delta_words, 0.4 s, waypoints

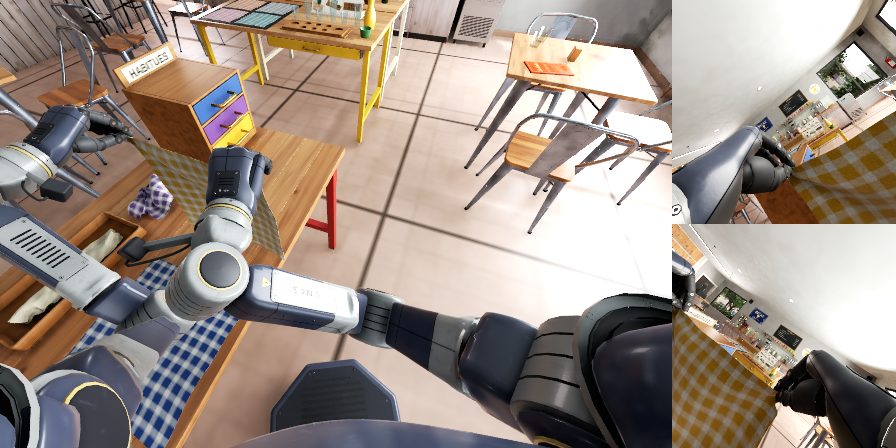R -163 310 333, -3 67 74, -3 -74 67, 0, tips 15 48 124, 23 54 127, 3 46 125, -13 47 122, -28 49 109. L -435 311 440, 17 67 72, -15 74 -66, 0, tips 16 -50 123, 25 -55 126, 4 -46 123, -12 -43 120, -28 -49 109. Base. Head -6 54. Camera 661, 0 81 58, 100 0 0

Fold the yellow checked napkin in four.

R right 2 down 23 away 11 tipnear 1t504527486i496478490m502493495r500500500l500500500 L right 1 down 25 away 10 tipnear 1 tipleft 1t502479489i495516493m501503498r500500500l500500500 B500500500
